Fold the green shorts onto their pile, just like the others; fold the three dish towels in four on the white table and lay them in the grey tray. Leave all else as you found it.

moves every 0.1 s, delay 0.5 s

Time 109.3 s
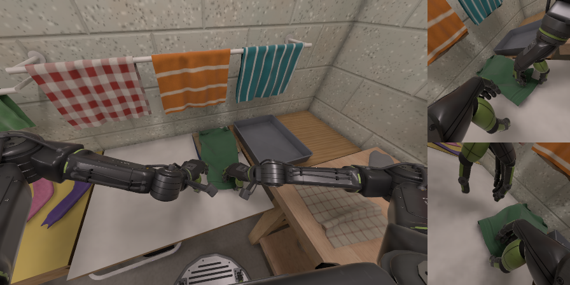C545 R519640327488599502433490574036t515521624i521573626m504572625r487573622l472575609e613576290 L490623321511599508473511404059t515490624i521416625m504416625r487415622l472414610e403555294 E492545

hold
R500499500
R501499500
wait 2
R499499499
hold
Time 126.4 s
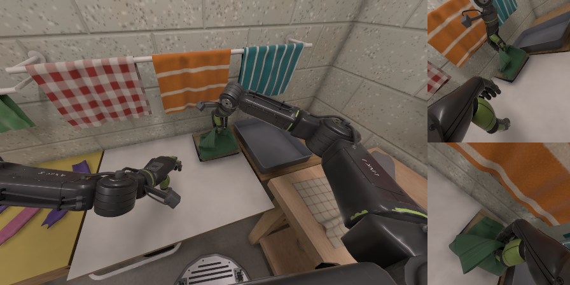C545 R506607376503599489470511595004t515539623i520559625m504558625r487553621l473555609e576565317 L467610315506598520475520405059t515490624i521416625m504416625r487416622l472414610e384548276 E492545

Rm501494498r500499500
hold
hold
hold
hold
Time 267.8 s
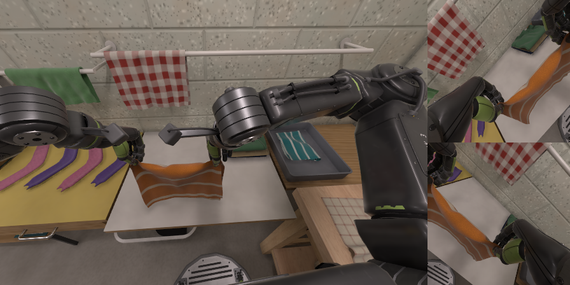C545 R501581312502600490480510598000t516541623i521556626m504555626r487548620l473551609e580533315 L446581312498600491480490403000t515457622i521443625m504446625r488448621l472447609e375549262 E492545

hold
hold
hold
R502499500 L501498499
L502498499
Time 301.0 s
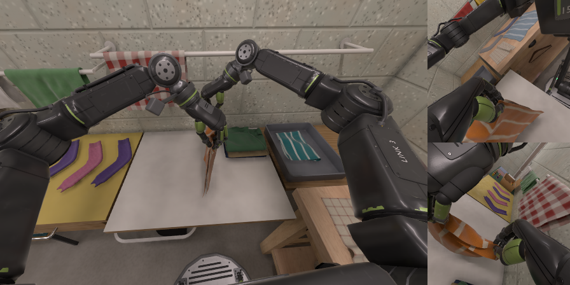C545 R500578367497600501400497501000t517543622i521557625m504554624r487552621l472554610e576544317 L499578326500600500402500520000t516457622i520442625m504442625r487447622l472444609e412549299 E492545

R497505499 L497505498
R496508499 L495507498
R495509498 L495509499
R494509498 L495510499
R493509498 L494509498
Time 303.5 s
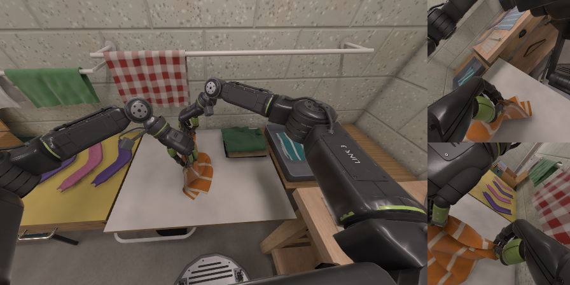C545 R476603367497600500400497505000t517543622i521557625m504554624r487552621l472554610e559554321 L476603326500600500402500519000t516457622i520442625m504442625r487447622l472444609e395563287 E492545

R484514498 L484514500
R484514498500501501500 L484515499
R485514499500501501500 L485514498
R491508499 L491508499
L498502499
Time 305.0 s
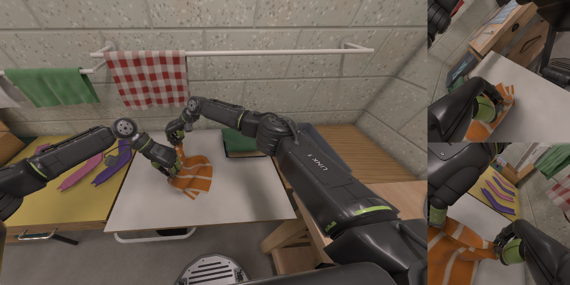C545 R459619368497600500400497508000t517543622i521557625m504554624r487552621l472554610e541563319 L459619326500600500402500519000t516457622i520442625m504442625r487447622l473444609e387570277 E492545

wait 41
R502498499 L502498499
R505493499 L505493499
R509487499e508490502 L509487499
R513482499500500499500 L513482499
R514480499500499499500 L514481498500499501500e505491508
R515479499 L515480499e506489509
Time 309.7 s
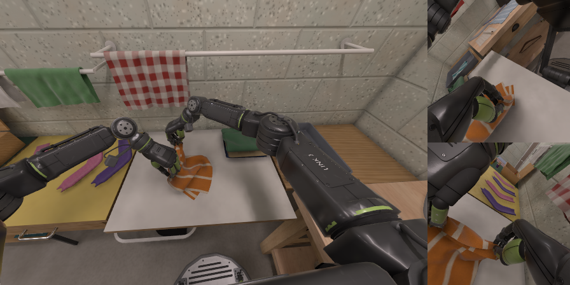C545 R459619367497600500400497508000t517543622i521557625m504554624r487552621l472554610e542563319 L459619326500600500402500519000t516457622i520442625m504442625r487447622l473444609e387570277 E492545

R515479499 L515479499e507489510
R517478499 L516478499
R517477499500499499500 L517477499
R518475499 L519476499
R519476499499499499500 L520476499
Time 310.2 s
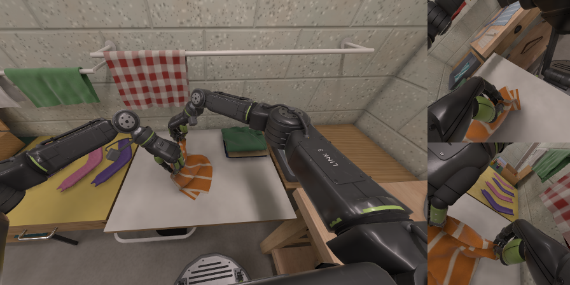C545 R464611368498600500400498507000t517543622i521557625m504554624r487552621l472554610e546558321 L464611326500600500402500518000t516457622i520442625m504442625r487447622l473444609e388568279 E492545

R520476499 L520476499
R520476499500498500500 L520475499500499500500
R521476499500498500500 L521476499
R521476498e513487498 L521476499
R521477499500499499500 L520477499
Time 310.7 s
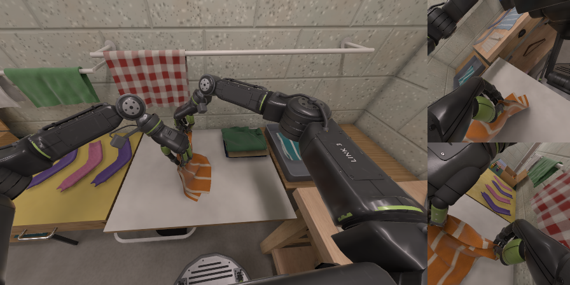C545 R472601368498600501400498506000t517543622i521557625m504554624r487552621l472554610e555552321 L471601326499600500402499518000t516457622i520442625m504442625r487447622l472444609e393562285 E492545

R520476499500499499500 L520477499
R519477498500499499500 L520478499e516485510
R519478499500499499500 L519478499
R518479499500499499500 L518479499
R517480499500499499500 L517480499
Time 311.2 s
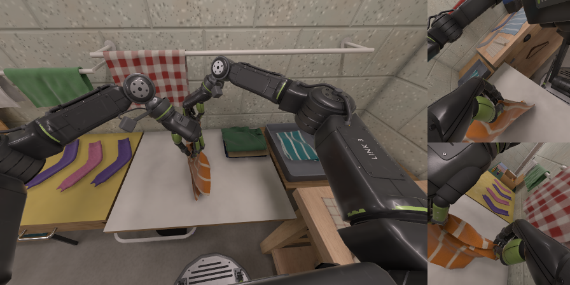C545 R483587368499600500400499504000t517543622i521557625m504554624r487552621l472554610e563546320 L483587325499600500401499517000t516457622i520442625m504442625r487447622l472444609e399556291 E492545

R515481499500499498500 L516481498
R514482499500499498500 L514482499
R512485498500499498500 L513485499
R511486499 L511486499
R507491499 L507491498
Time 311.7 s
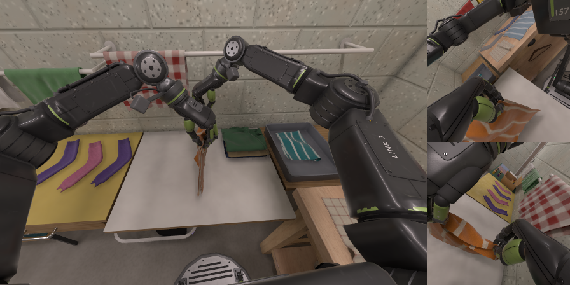C545 R493576368501600500400501502000t517543622i521557625m504554624r487552621l472554610e569541319 L493576326499600500401499517000t516457622i520442625m504442625r487447622l472444609e407549296 E492545

hold
R499499498499500499500
hold
hold
hold
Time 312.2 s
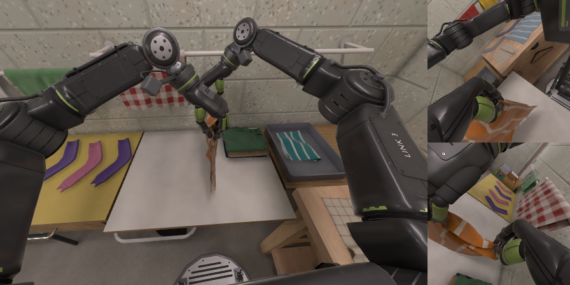C545 R500568368503600500400503500000t517543622i521557625m504554624r487552621l472554610e571537317 L500568326499600500401499517000t516457622i520442625m504442625r487447622l472444609e414544299 E492545

hold
hold
L499499498
hold
hold
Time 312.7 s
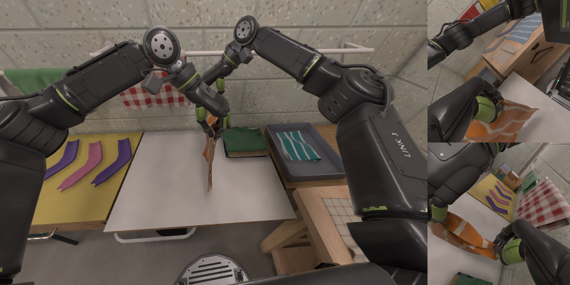C545 R501568368504600499400504500000t517543622i521557625m504554624r487552621l472554610e571536317 L500568325499600500401499517000t516457622i520442625m504442625r487447622l472444609e415543299 E492545

R499499498 L499499499
hold
hold
hold
hold
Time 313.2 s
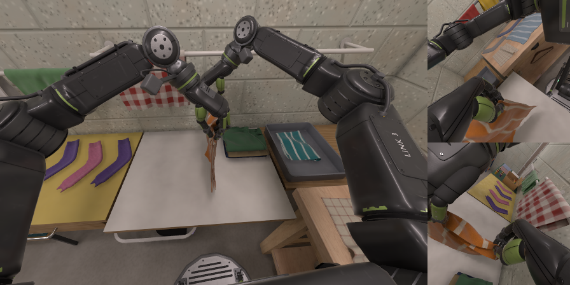C545 R500568368504600499400504500000t517543622i521557625m504554624r487552621l472554610e571536317 L500568325499600500401499517000t516457622i520442625m504442625r487447622l473444609e415543299 E492545

hold
hold
hold
hold
hold
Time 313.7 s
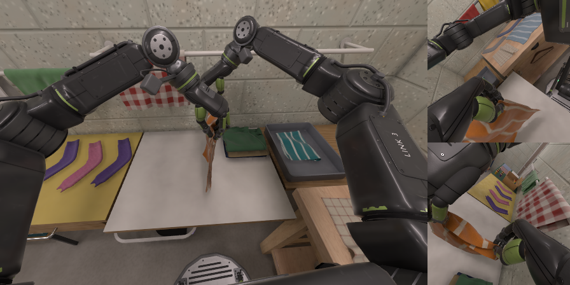C545 R500568368504600499400504500000t517543622i521557625m504554624r487552621l472554610e571536317 L500568325499600500401499517000t516457622i520442625m504442625r487447622l472444609e415543299 E492545

hold
hold
hold
hold
hold
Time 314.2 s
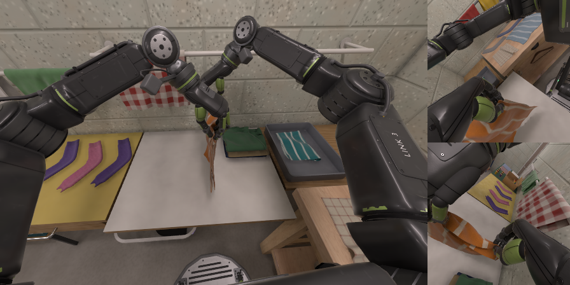C545 R500568368504600499400504500000t517543622i521557625m504554624r487552621l472554610e571536317 L500568325499600500401499517000t516457622i520442625m504442625r487447622l472444609e415543299 E492545

hold
hold
hold
hold
hold
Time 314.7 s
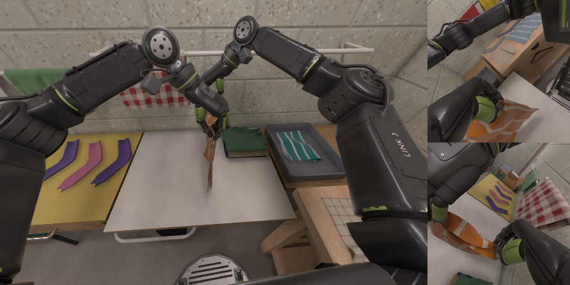C545 R500568368504600499400504500000t517543622i521557625m504554624r487552621l472554610e571536317 L500568325499600500401499517000t516457622i520442625m504442625r487447622l472444609e415543299 E492545

hold
hold
hold
hold
hold
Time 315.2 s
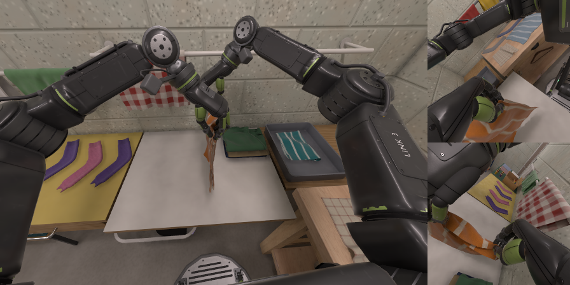C545 R500568368504600499400504500000t517543622i521557625m504554624r487552621l472554610e571536317 L500568325499600500401499517000t516457622i520442625m504442625r487447622l472444609e415543299 E492545

hold
hold
hold
R513507493 L513507493
R527516487501501500500e534508492 L528516487e514503506
R539523485e543511488 L539523484e521505508
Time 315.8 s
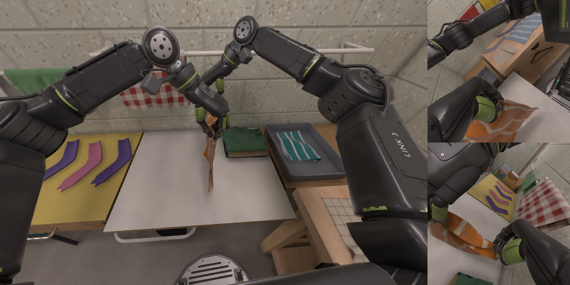C545 R500568368504600499400504500000t517543622i521557625m504554624r487552621l472554610e571536317 L500568325499600500401499517000t516457622i520442625m504442625r487447622l473444609e415543299 E492545

R537525485500501501500 L537525485e520510508
R506527489 L505527489e496514500
R469527493500501500500 L469528493
R448529496500501499500 L448530497
R448530497500501499500 L447530498
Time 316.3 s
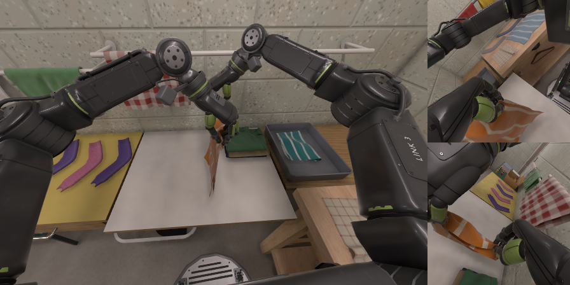C545 R508573364504600500400504501000t517544622i521557625m504554624r487552621l472554610e579538315 L508572322499600500401499517000t516457622i520442625m504442625r487447622l473444609e418544300 E492545

R456532498e469512511 L454532498
R462533498500501501500e468512510 L461533498
R465532498500502501500 L465532498
R467530499 L467531499
R470529499501501500500 L469529499
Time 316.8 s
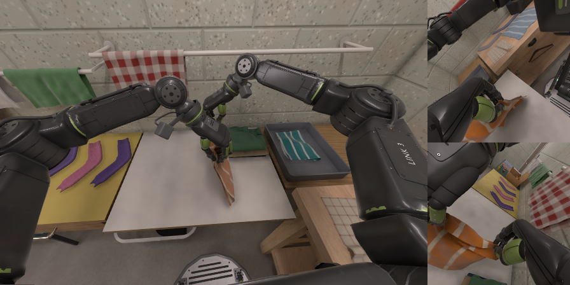C545 R502586361504600500400504502000t517544622i521557625m504554624r487552621l472554610e581544316 L502586319499600500401499517000t516457622i520442625m504442625r487447622l473444609e410552298 E492545

R473527498501501500500 L473527499e483510483
R478523498 L478524499
R483520499501501500500 L482520499
R488515499 L488515499
R492510499500501501500 L492510499
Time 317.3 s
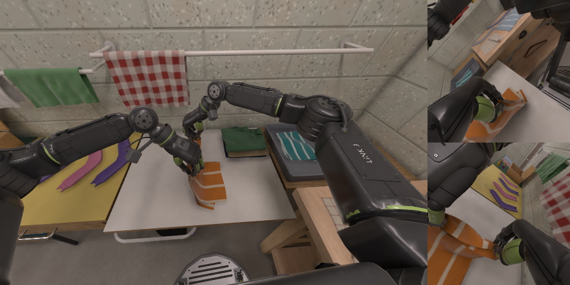C545 R480606361504600499400504505000t517544622i521557625m504554624r487552621l472554610e565552320 L480606318500600500401500517000t516457622i520442625m504442625r487447622l473444609e394563287 E492545

R497505499500501501500 L496505499
hold
hold
hold
hold
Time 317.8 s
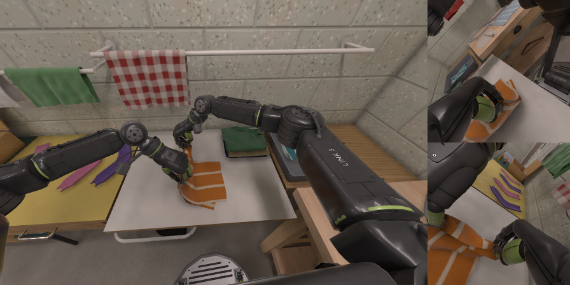C545 R470617361504600500400504506000t517544622i521557625m504554624r487552621l472554610e555558321 L470617318500600500401500517000t516457622i520442625m504442625r487447622l473444609e388568279 E492545

hold
R502498500 L502498500
hold
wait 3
L501499499
hold
